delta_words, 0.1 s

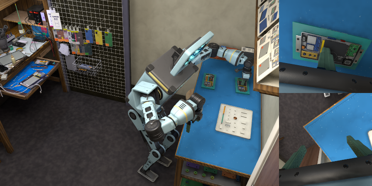R 338 1272 1188, 0 100 0, 61 0 79, 110. L 871 1434 1814, -1 100 -1, 23 1 97, 0. Base. Camera 2329, 0 65 76, 100 0 0

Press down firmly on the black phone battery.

R right 0 L down 3 near 1 open 1 B500500500
